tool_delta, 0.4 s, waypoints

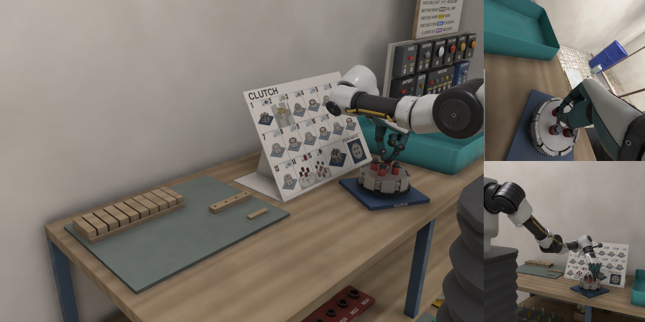R 386 413 1064, 0 100 0, 100 0 0, 1, tips 15 35 125, 16 57 126, 6 45 63, -10 43 56, -22 42 51. Base. Camera 512, 0 37 93, 100 1 0

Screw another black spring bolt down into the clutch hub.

R500501497500500437508t499494500i500506500m500499501r500499501l500500501 B500500500
